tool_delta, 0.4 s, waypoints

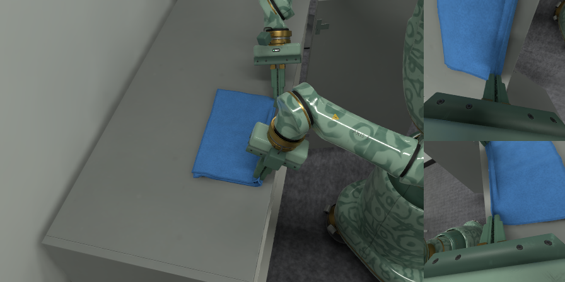R 125 736 774, 0 77 -64, -97 16 19, 3. L 63 738 535, -31 95 3, 92 31 -25, 3. Camera 1613, -4 76 65, 100 6 0

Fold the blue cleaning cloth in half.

R500500499501501500501 L500500500500500501501
